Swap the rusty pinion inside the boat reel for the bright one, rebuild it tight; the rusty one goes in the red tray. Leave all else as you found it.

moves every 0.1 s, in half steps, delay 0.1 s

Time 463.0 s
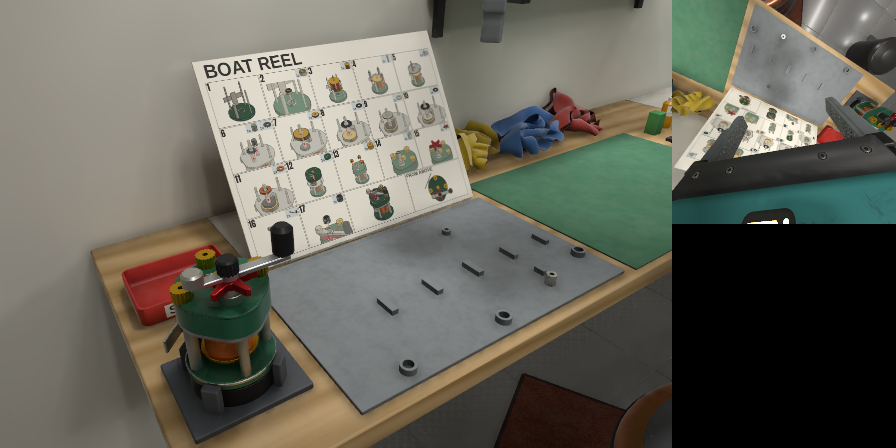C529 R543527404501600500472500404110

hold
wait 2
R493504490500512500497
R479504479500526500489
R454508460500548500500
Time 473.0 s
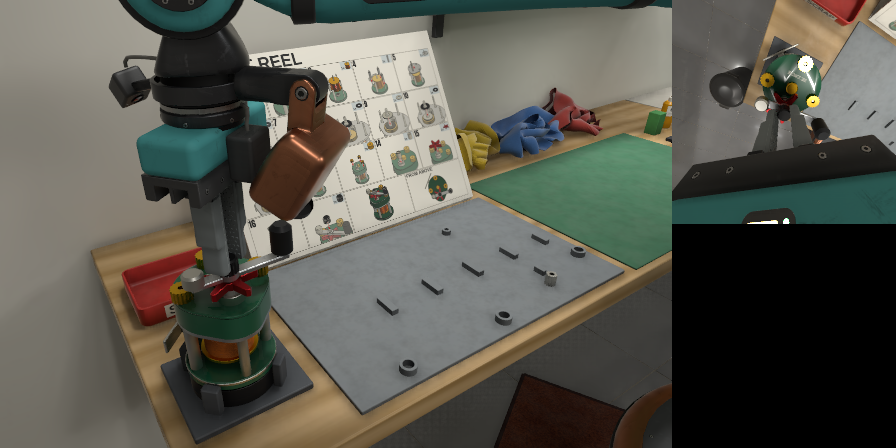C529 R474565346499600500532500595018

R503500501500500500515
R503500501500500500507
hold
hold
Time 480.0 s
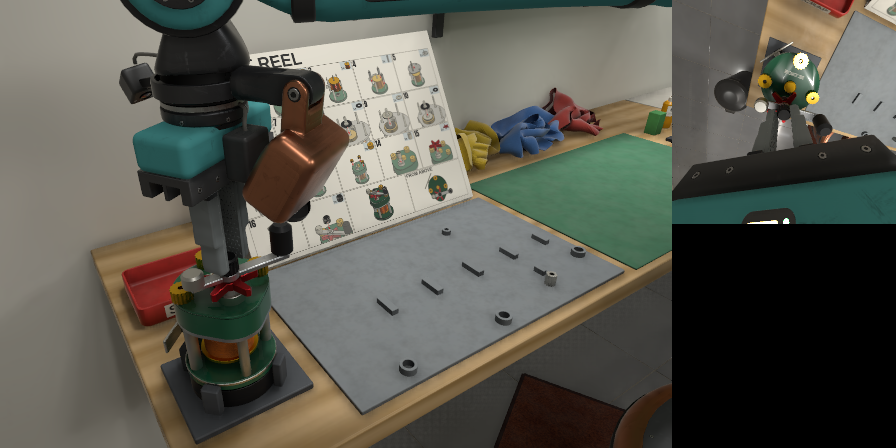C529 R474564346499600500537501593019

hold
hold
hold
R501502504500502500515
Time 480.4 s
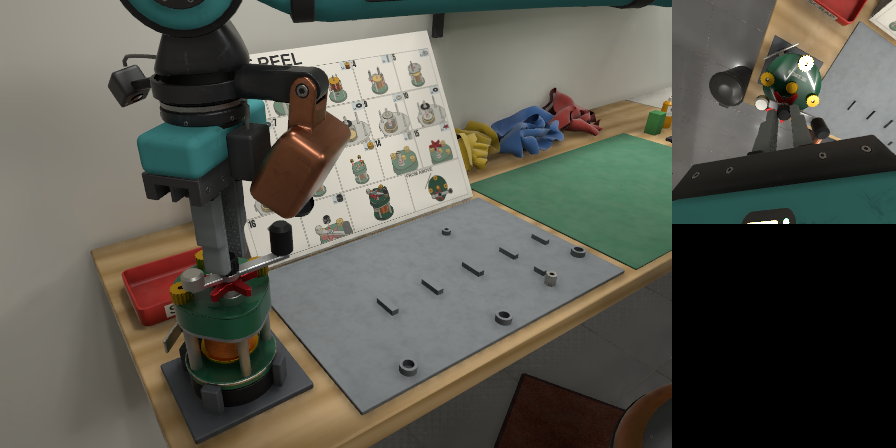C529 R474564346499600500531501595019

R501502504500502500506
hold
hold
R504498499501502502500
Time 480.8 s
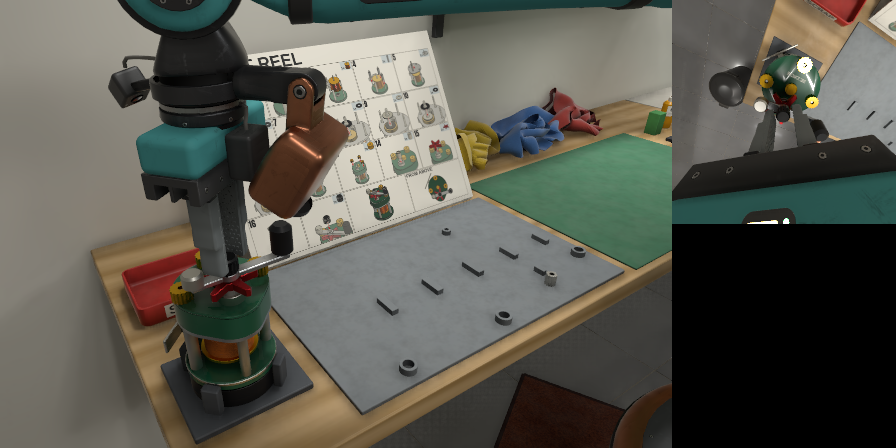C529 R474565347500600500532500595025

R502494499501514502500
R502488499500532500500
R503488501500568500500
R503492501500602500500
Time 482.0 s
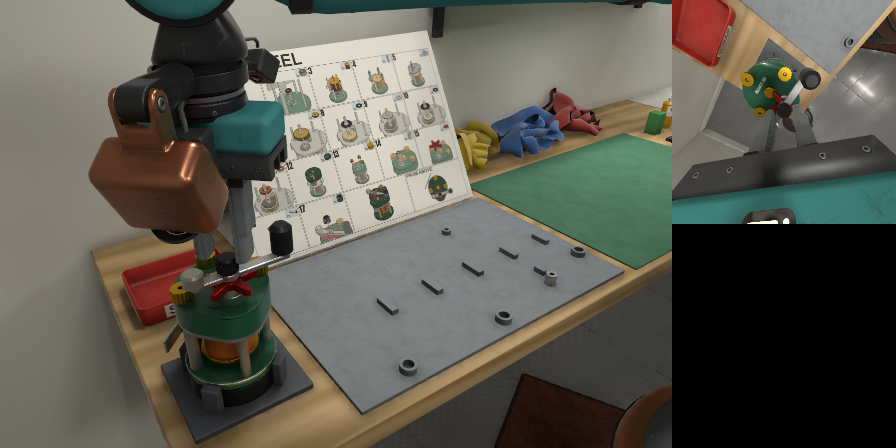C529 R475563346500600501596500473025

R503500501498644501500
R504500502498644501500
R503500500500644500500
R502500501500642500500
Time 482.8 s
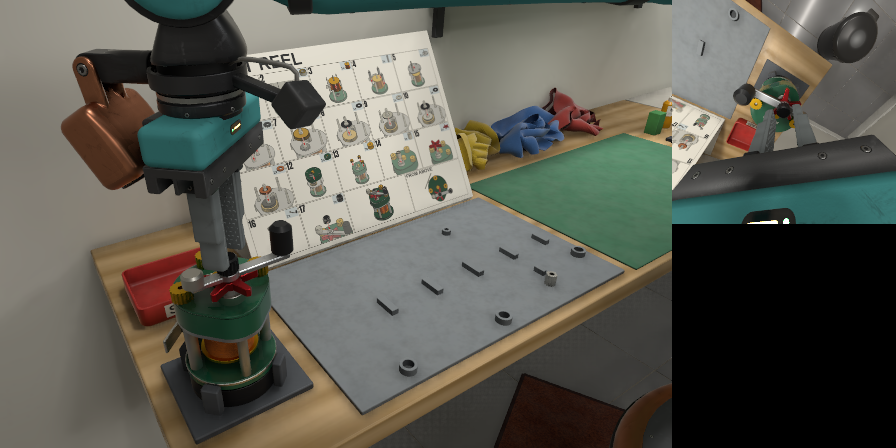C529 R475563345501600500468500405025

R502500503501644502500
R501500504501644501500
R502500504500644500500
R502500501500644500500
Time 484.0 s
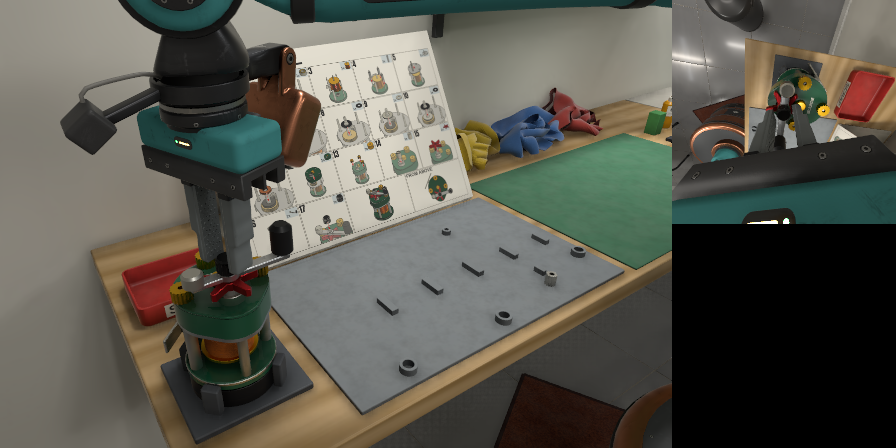C529 R474564345500600500418500557025

hold
R503500501500500500489
hold
hold
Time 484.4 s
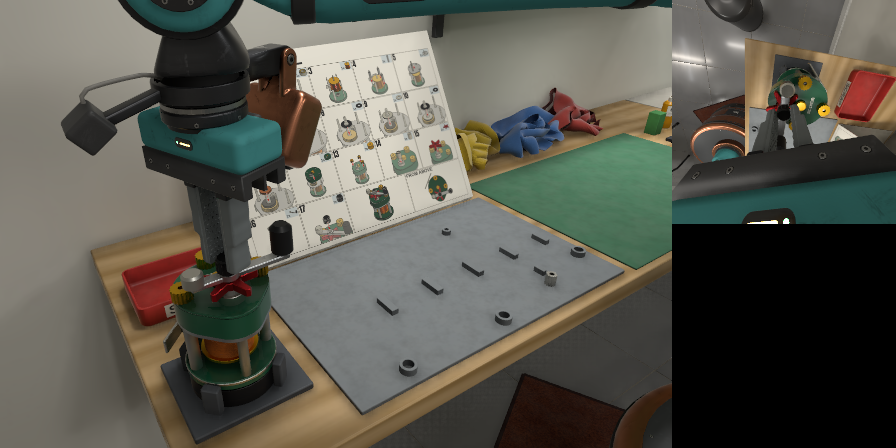C529 R474565345500600500418500557018

hold
R503500501498482501500
R503498501500440500500
R503498501500398500500
R503498501500370500500
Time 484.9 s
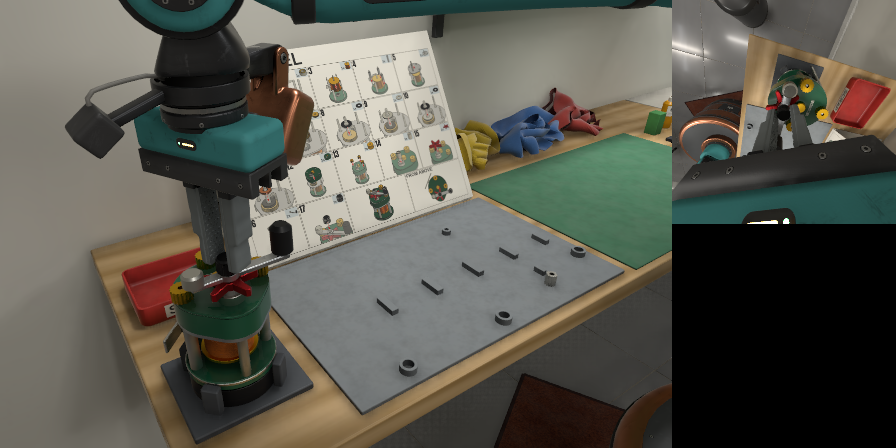C529 R474565345500600500409500541018

R503498501500358500500
R502498502500354500500
R502498502500354500500
R501498502500354500500
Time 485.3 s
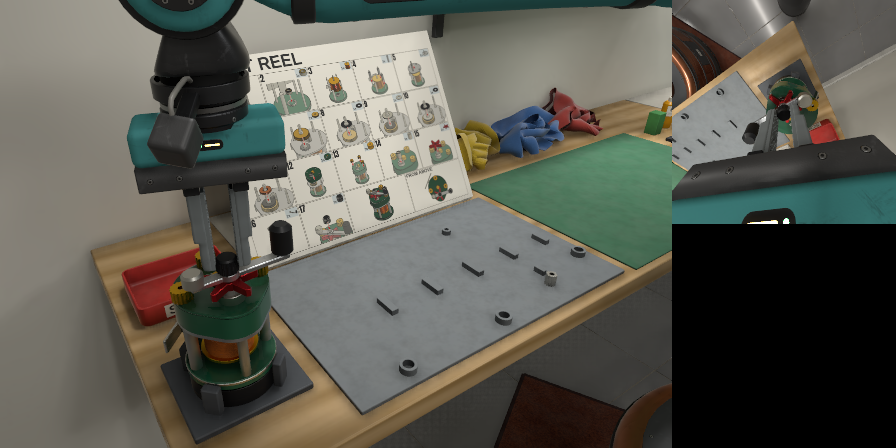C529 R475565345500600500407500464018

R502498501500354500500
R503498503500354500500
R503498503500354500500
R504498503500352500500
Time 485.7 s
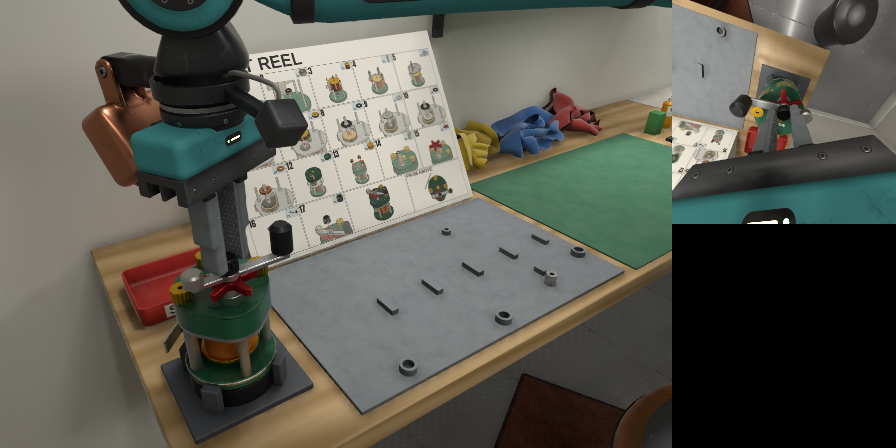C529 R475564345500600500473500404018

R502498501500352500500
R502500502500354500500
R502500502500354500500
R502500501500354500500
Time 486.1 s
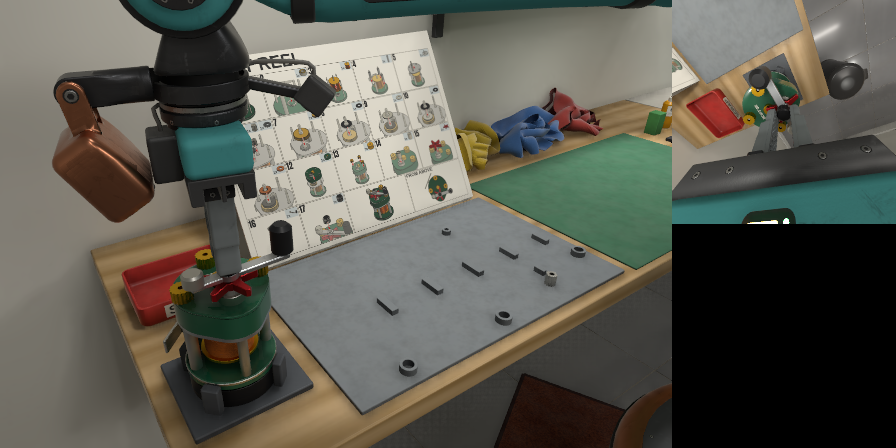C529 R475564346500600500544500410018

R502500501500354500500
R501500501500354500500
R501500502500354500500
R501500502500354500500
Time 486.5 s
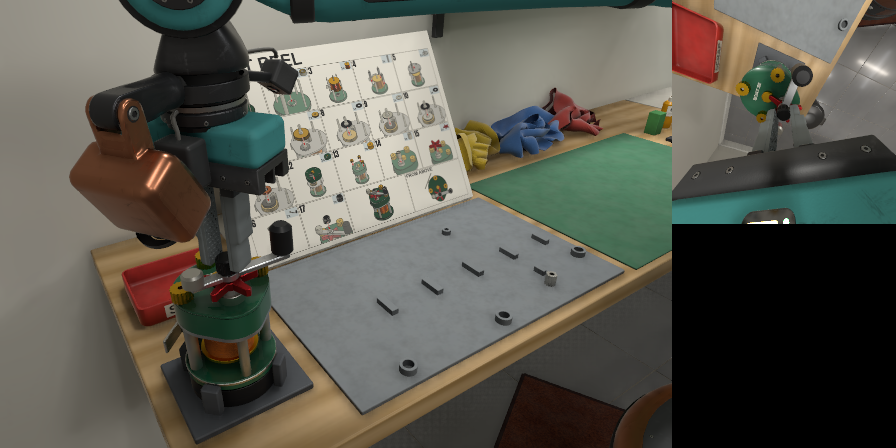C529 R475564346500600500598500482018

R502500502502352500500
R502500502502352500500
R501500502502354500500
R501500503500354500500
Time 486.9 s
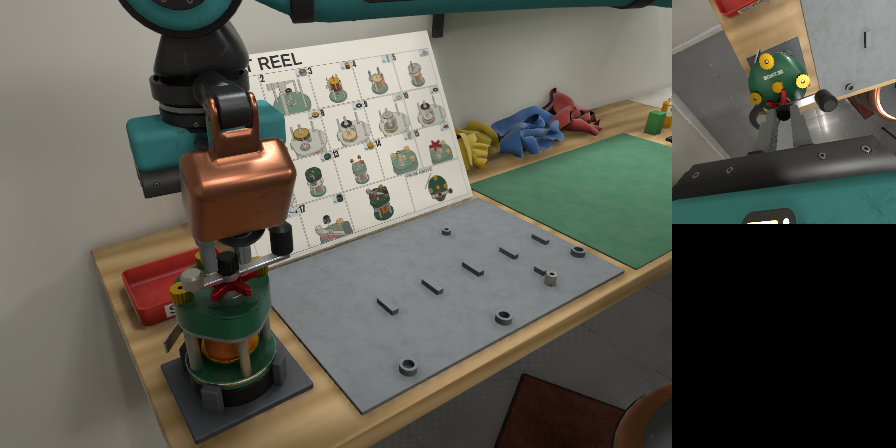C529 R474564346499600500579500561018

R502500501500370500500
R501500502500412500500
hold
hold
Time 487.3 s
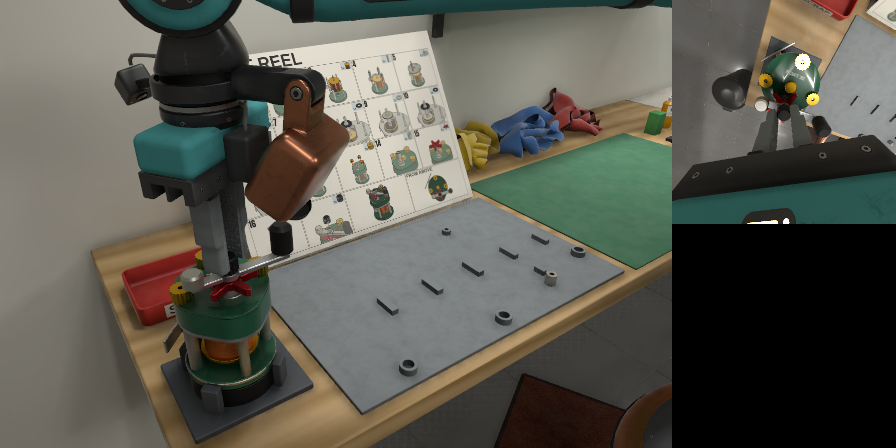C529 R474564346499600500533500594018

hold
hold
R501500502500500500515
R501500502500502500507
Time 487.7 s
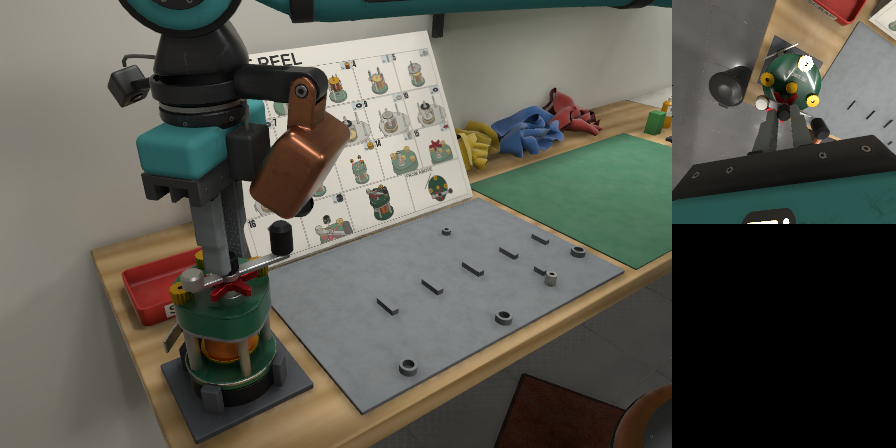C529 R474564346500600500531500595031

hold
R504496501501514502500
R504490501501530502500
R504488499500564500500
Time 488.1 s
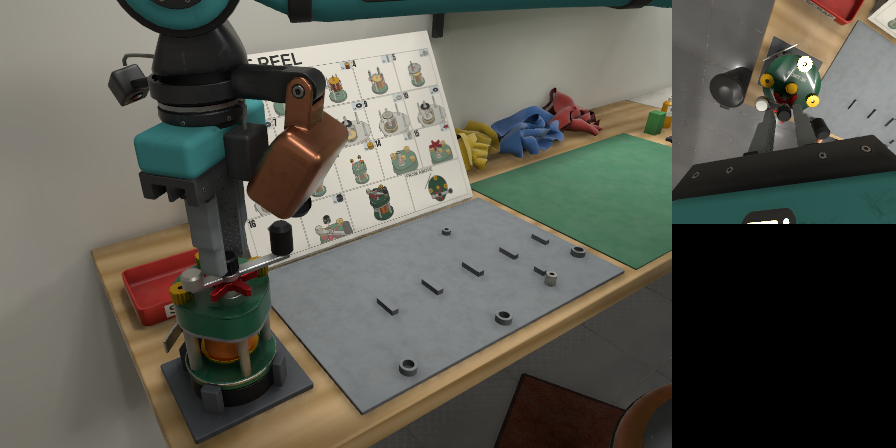C529 R474564346499600500535500594025

R502492499500600500500
R500496500498626501500
R501498502498638501500
R503498503499642501500
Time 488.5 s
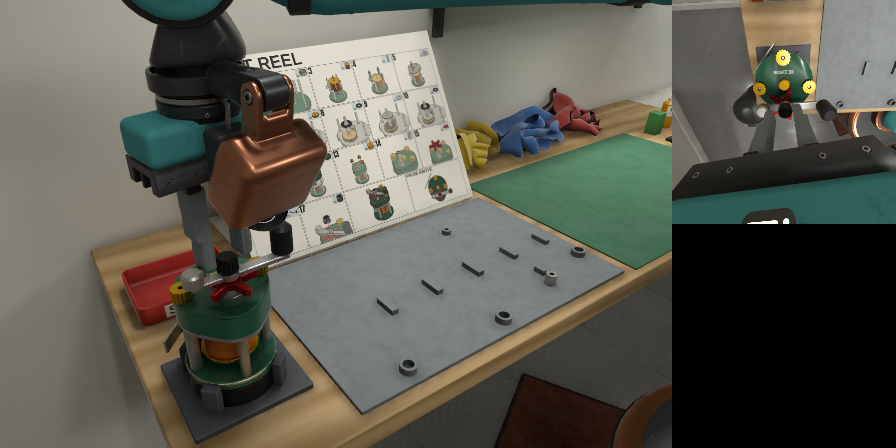C529 R474563346499600501579500562025

R503500502500644500500
R504500501500644500500
R504500501500644500500
R504500500500644502500
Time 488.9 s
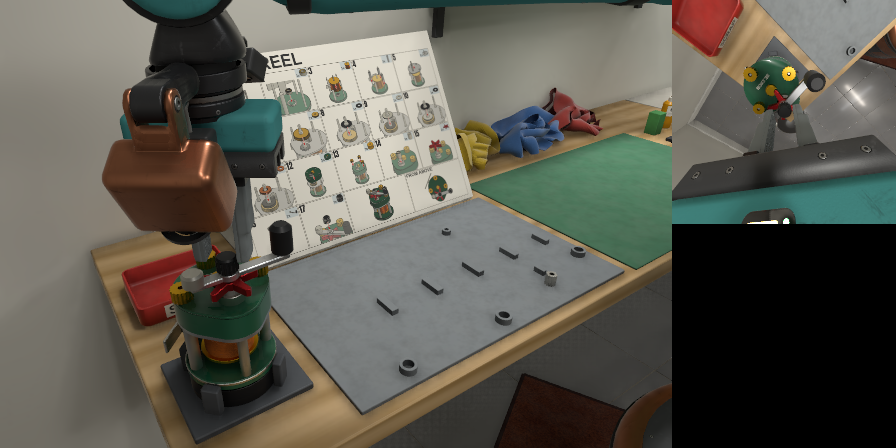C529 R475563346500600501599500485025

R504498501499644502500
R504498500498644501500
R504498502498644501500
R503500503500644500500
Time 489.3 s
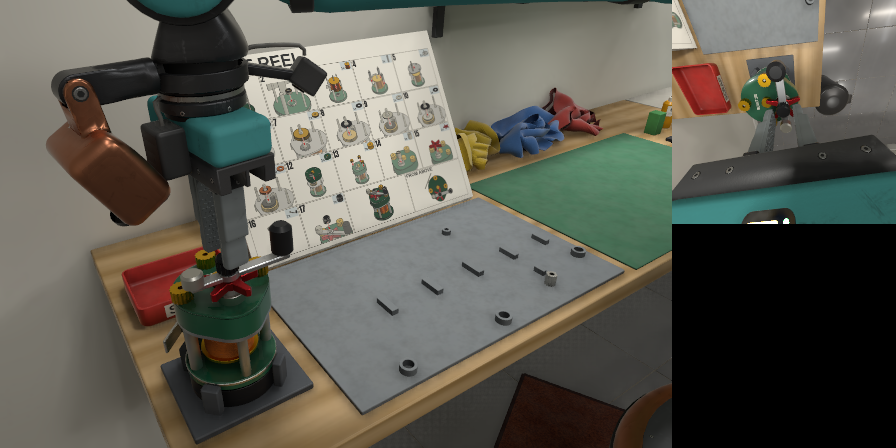C529 R475562346500600500557500418025

R503502504500644500500
R501502502500644500500
R502502502500644500500
R502500502500644500500
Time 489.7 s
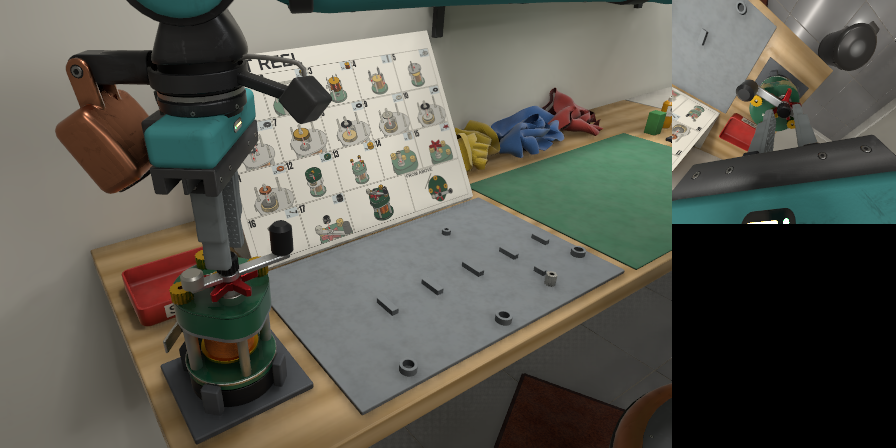C529 R475563345501600500478500402025

R503500501500644500500
R503500501500644500500
R503500500500644500500
R503500502500644500500
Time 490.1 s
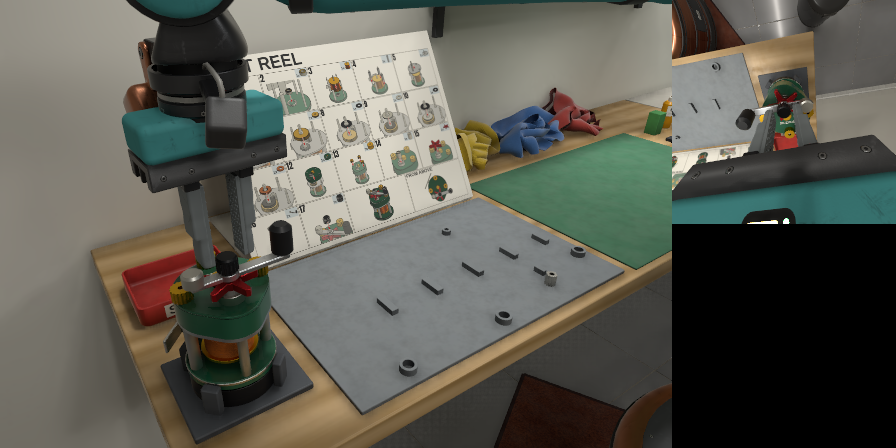C529 R475563345500600499414500449025

R504500502500644500500
R503500503500644500500
R502504502500624500500
R502510500500594500500
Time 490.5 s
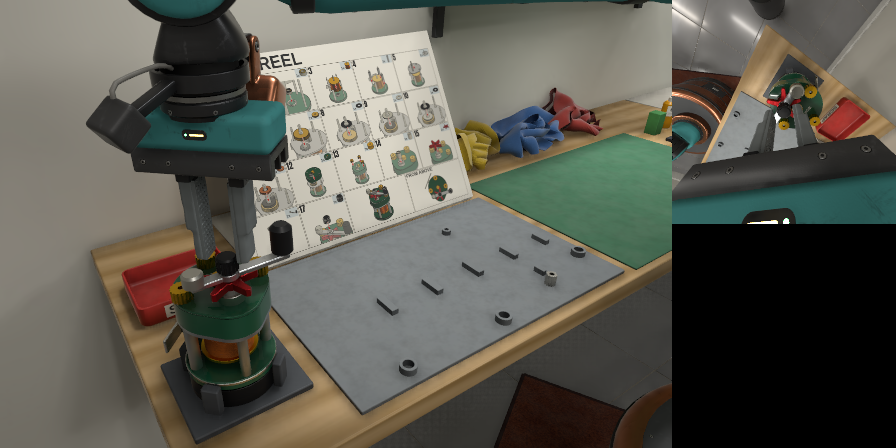C529 R474563345500600499404500528025

R502512499500558500500
hold
hold
hold
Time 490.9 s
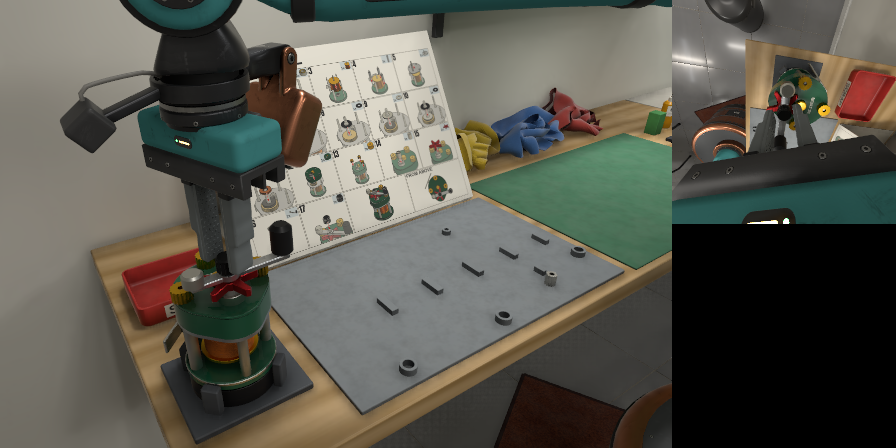C529 R474564345500600500418500558025

hold
R501500502500500500489
hold
hold
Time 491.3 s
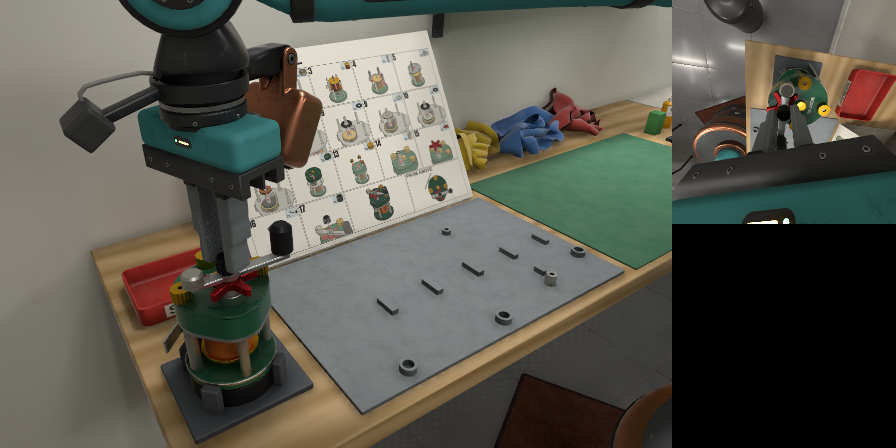C529 R474564345500600500419500558019

hold
R504500502500498500495
R503500500500466500500
R501500502500422500500
R501500502500382500500
R501500502500362500500
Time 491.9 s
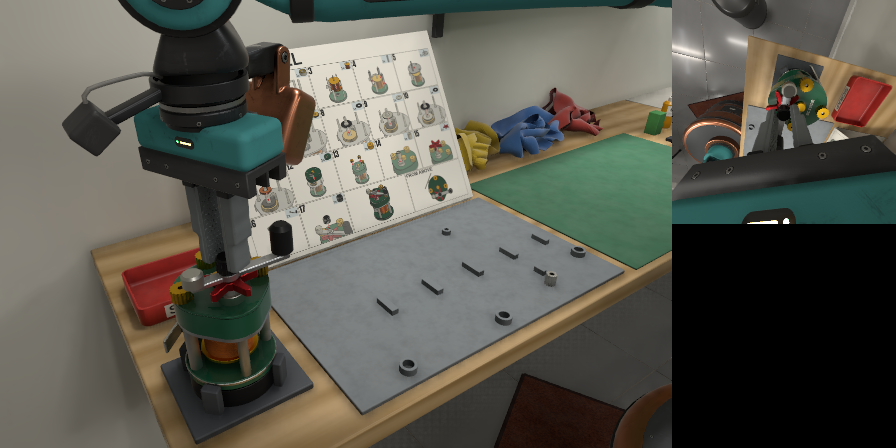C529 R474564345500600500410500544019

R502500501500356500500
R502498502500354500500
R502498500500354500500
R502500501500352500500
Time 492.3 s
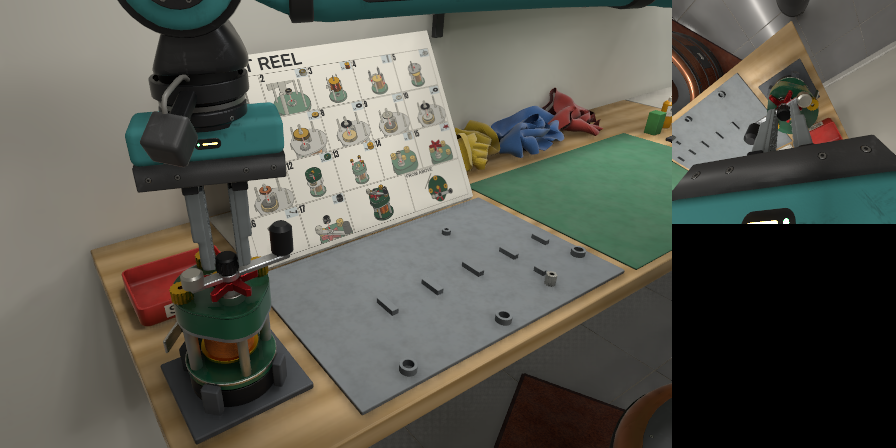C529 R475564345501600500405500467019

R502498501499352502500
R501498501499352501500
R500498503500354500500
R499500503500354500500
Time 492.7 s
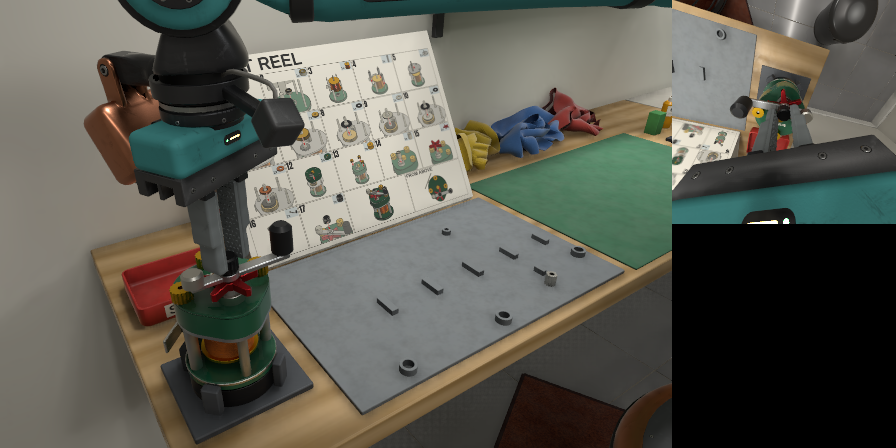C529 R475564345501600500461501408019

R498500502500354500500
R500500502498352502500
R500500502498352502500
R499500502499352502500
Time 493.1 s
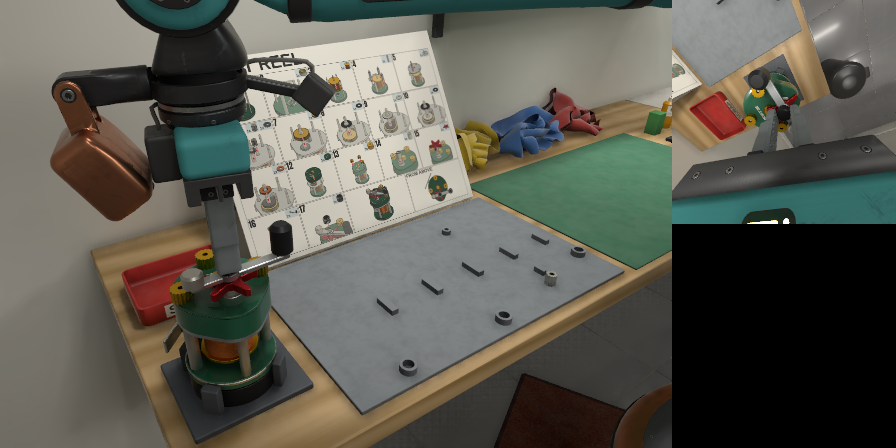C529 R475564346501600501542501409019

R500500503500352500500
R500500503500352500500
R501500502500354500500
R501500502500354500500
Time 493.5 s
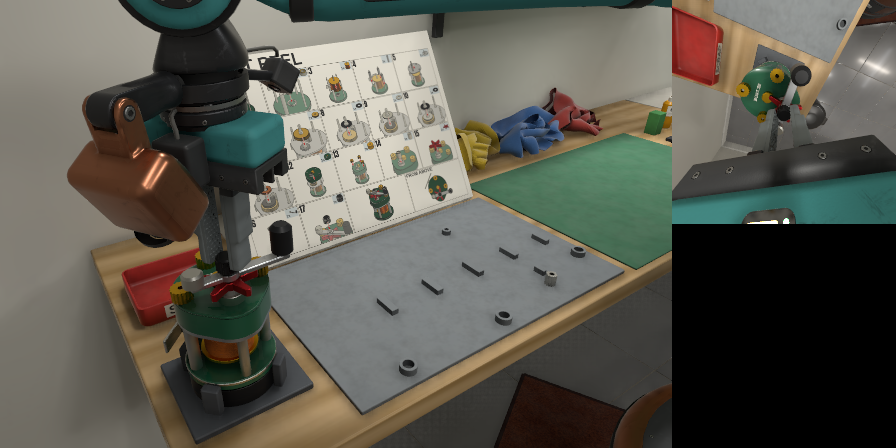C529 R475564346500600501598500480019

R500500502500354500500
R502500502500352500500
R501500503500352500500
R501502503500354500500
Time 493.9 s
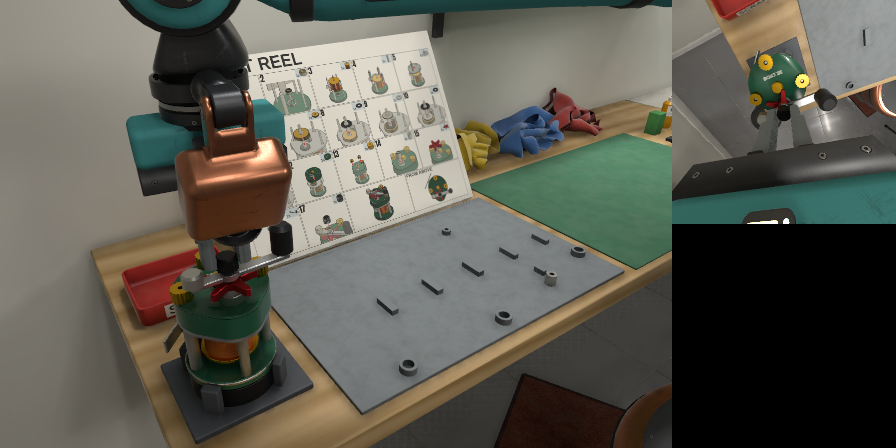C529 R474564346499600500586500550019

R501502501500386500500
R502502503500430500500
hold
hold
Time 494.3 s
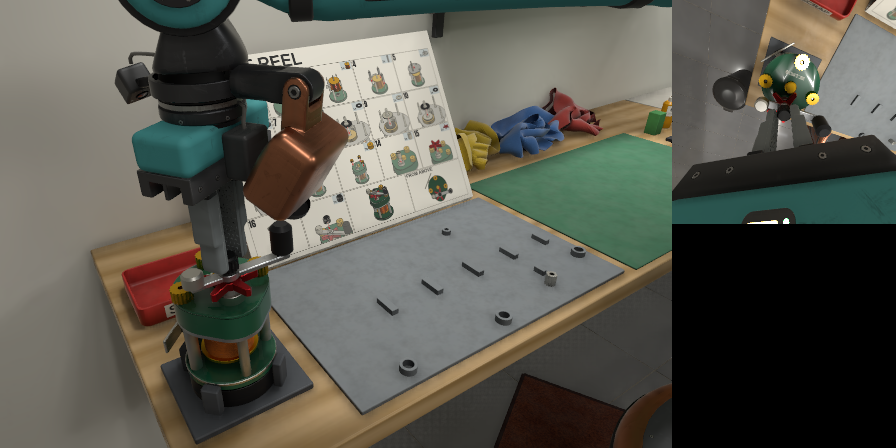C529 R474564346500600500533500594019

hold
hold
R501502504500502500514
R501502504500502500506
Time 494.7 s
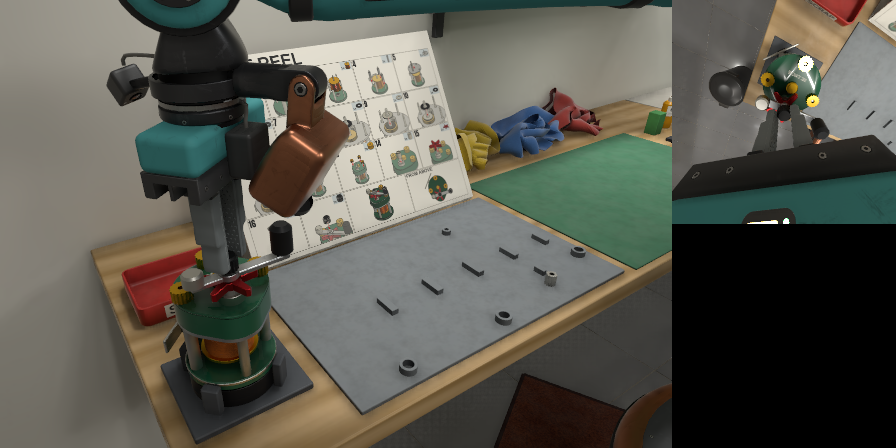C529 R474564346500600500531500595019

hold
hold
hold
hold
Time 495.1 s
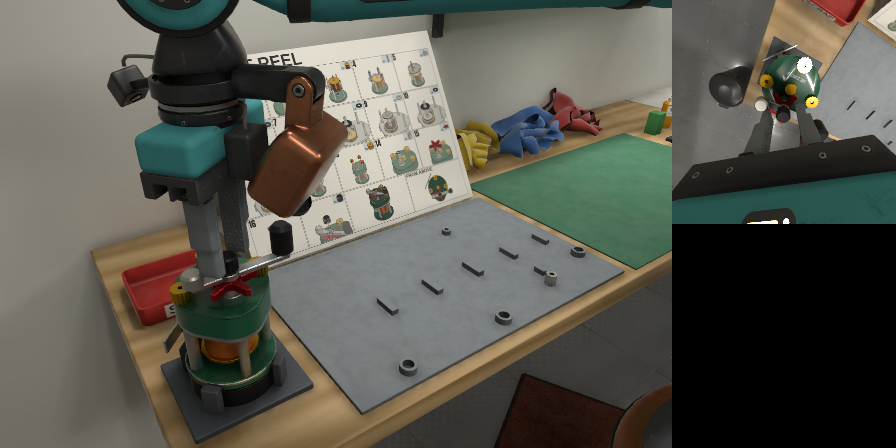C529 R474564346500600500532500595033

hold
hold
R504498501501504502500
R504492501501518502500
R504488501500542500500
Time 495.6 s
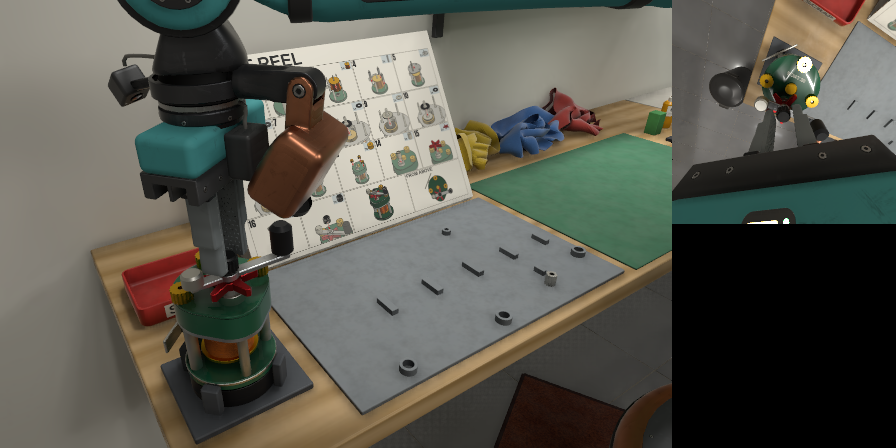C529 R474564346499600500533500594025

R502490499500580500500
R502496499500612500500
R502500499500632500500
R503500500498640501500
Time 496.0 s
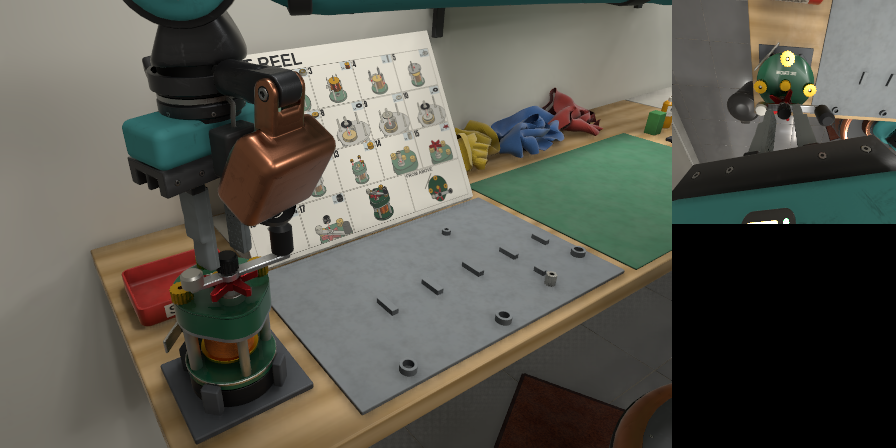C529 R474563346500600501578500563025

R503500503499642502500
R504500502499644502500
R503500503500644500500
R502500502500644500500
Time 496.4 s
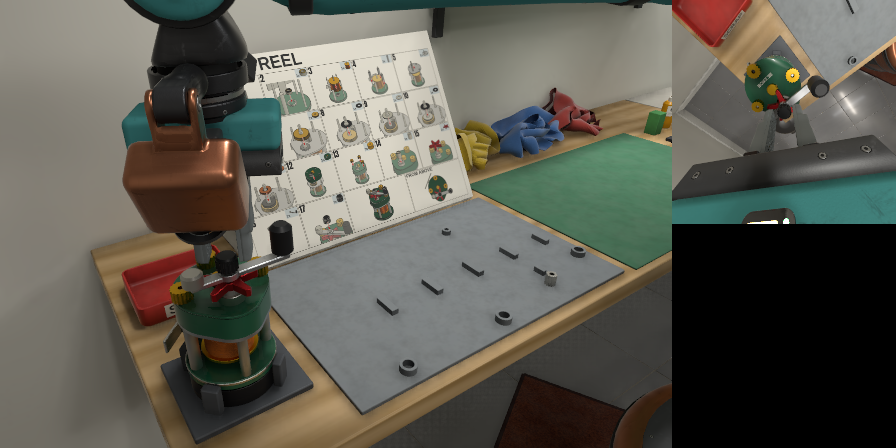C529 R475563346500600501600500497025

R502500502500644500500
R504498501499644503500
R504498500499644503500
R504498502499644501500
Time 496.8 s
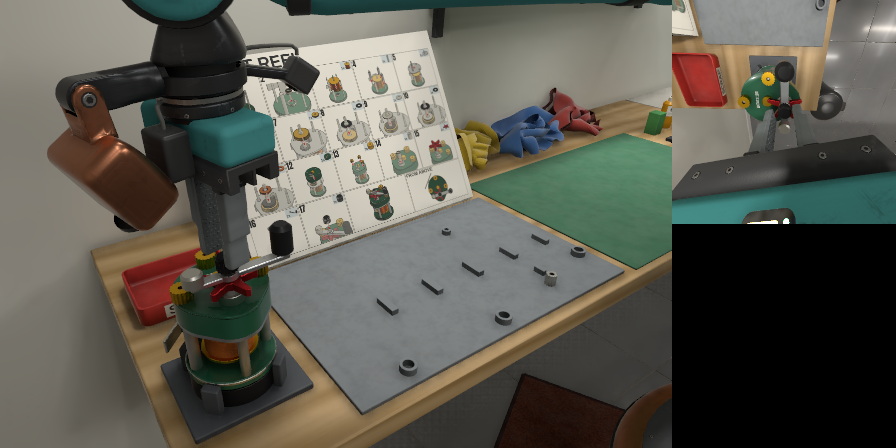C529 R475563346500600501566500425025

R502500501500644500500
R501502503500644500500
R502502500500644500500
R502500502500644500500
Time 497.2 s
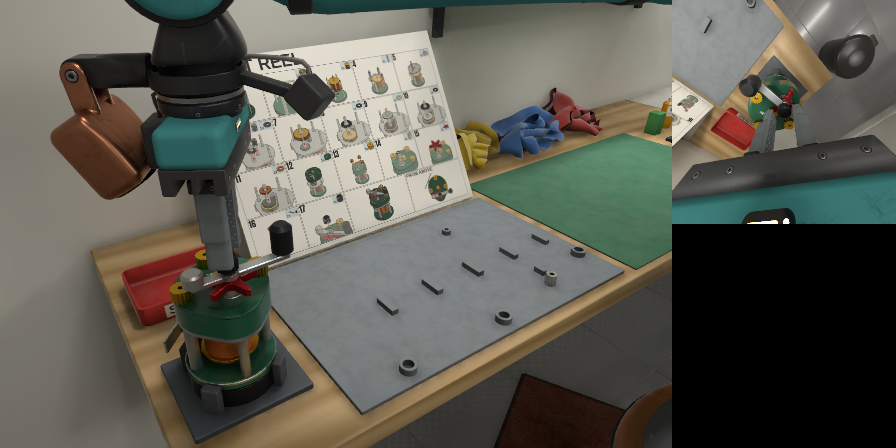C529 R475563346501600500491500400025

R502498502500644500500
R503498501500644500500
R503500500500644500500
R503500500500644500500
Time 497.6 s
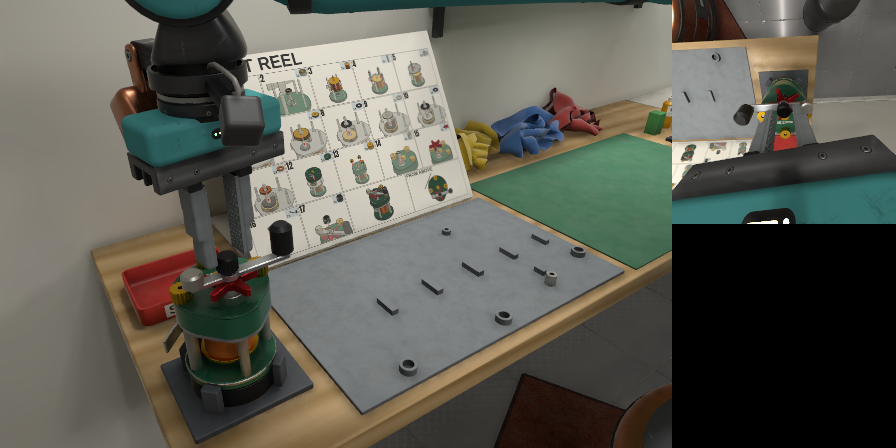C529 R475563345500600499415500447025

R503500502500644500500
R504500501500644500500
R504502503500638500500
R504506502500612500500
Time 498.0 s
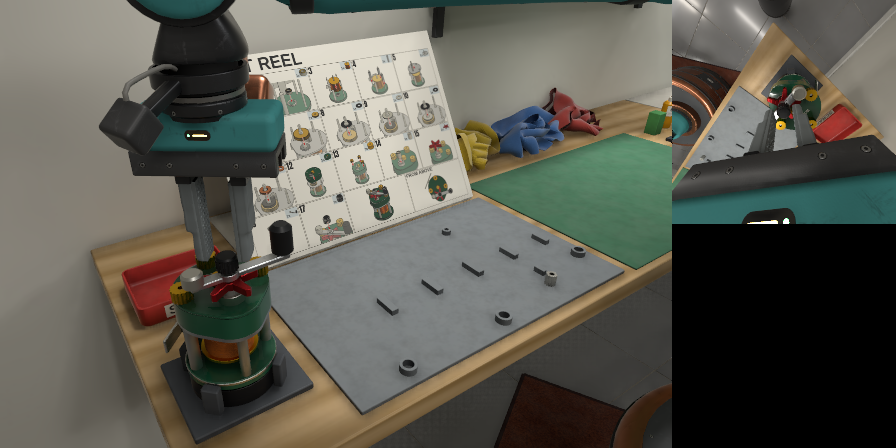C529 R474563345500600499401500516025

R502508501500580500500
R503508501500544500500
R503504501500520500500
hold
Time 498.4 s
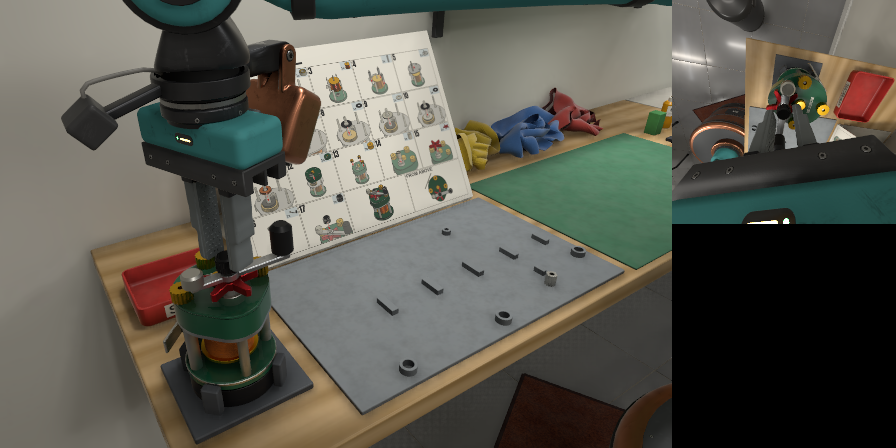C529 R474564346500600500418500557025

hold
hold
R501500502500500500489
hold
hold
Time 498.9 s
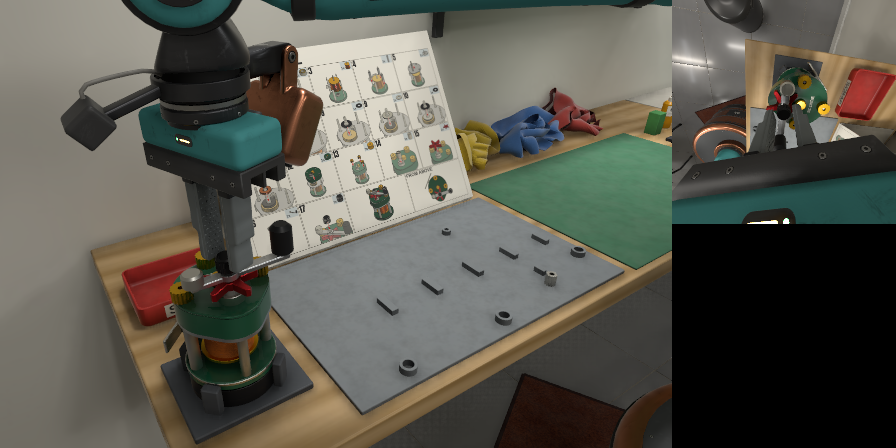C529 R474564345500600500419500558023

hold
hold
R501500502500472500500
R501500502500428500500
R501500502500390500500
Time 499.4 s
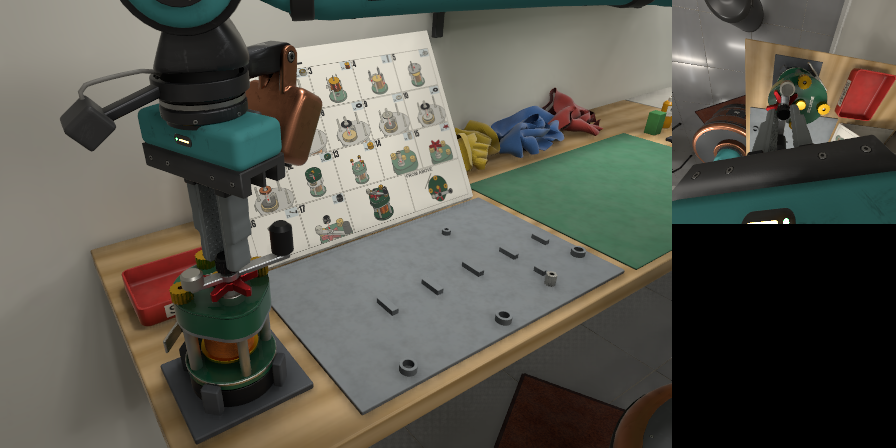C529 R474564345500600500415500552018

R501500502500368500500
R503500501500360500500
R502500502500356502500
R502500500500356502500
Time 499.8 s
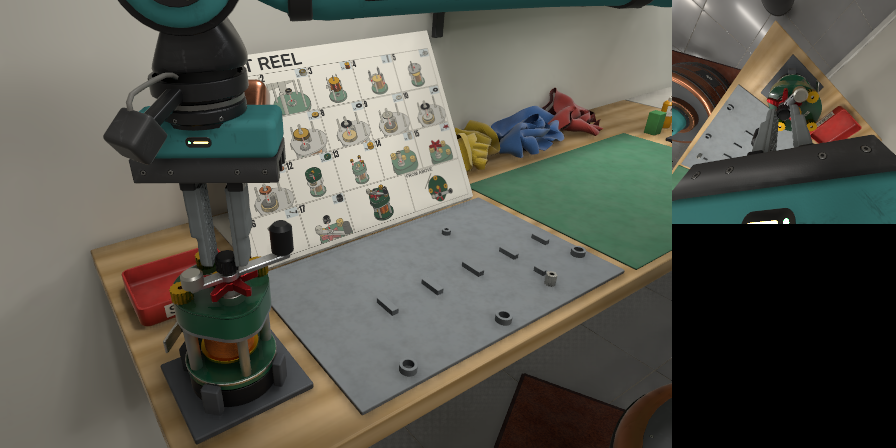C529 R475564345501600500400501493018

R504500501500358500500
R504500502500358500500
R504500501500358500500
R504500502500358500500
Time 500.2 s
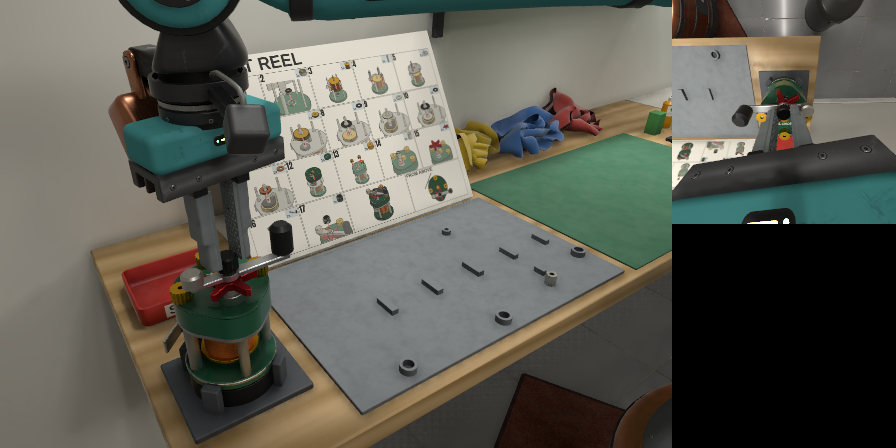C529 R475564345500600500437501422018

R505500502500358500500
R505500503499358498500
R504500502500358498500
R504500502500358498500
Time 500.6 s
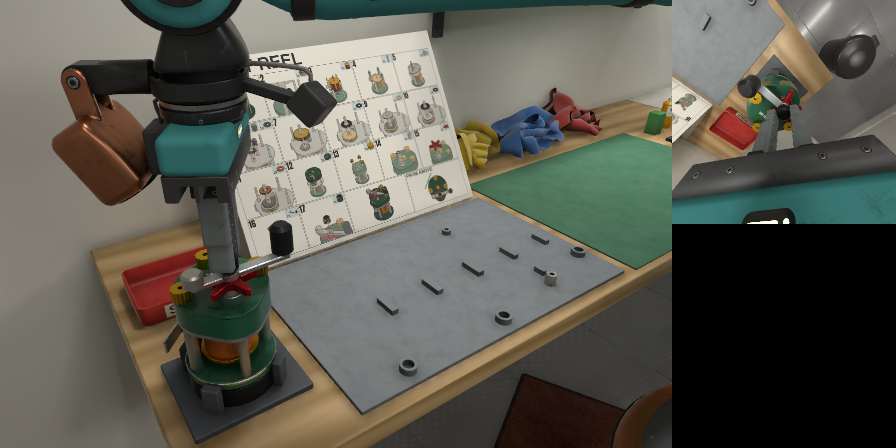C529 R475564346500600501522501403018

R503500503500358500500
R503500502500358500500
R503502503500358500500
R504502502502358499500
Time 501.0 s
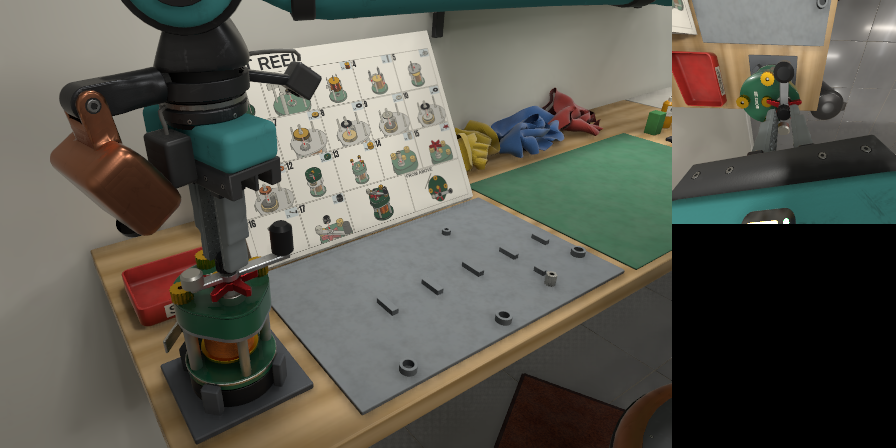C529 R475564346499600501580501440018

R504502503502358499500
R503502503502358500500
R502502504500358498500
R502502502500358498500
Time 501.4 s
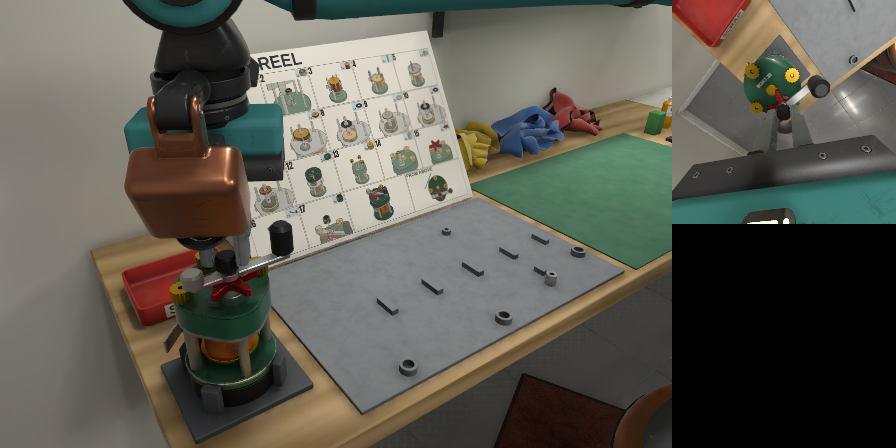C529 R475564346499600501596501527018

R501502503501358498500
R502502501502356501500
R501502501501358501500
R501502502500386500500
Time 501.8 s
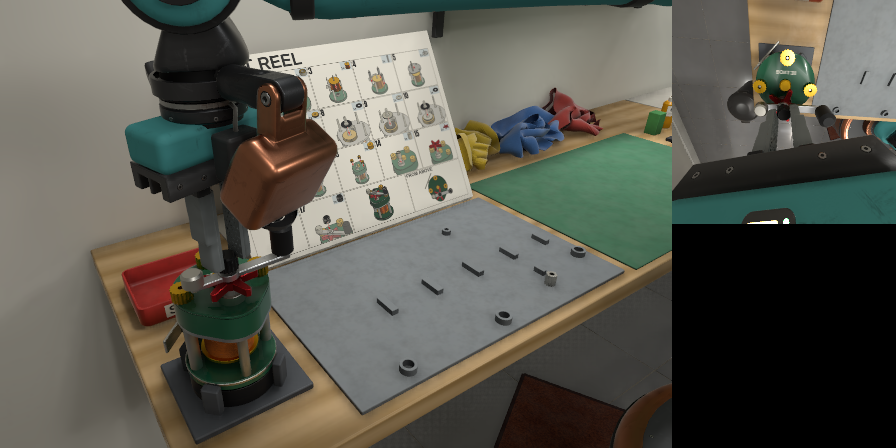C529 R474564346499600500547501588018

R503502501500430500500
R502502502500468500500
hold
R502502502
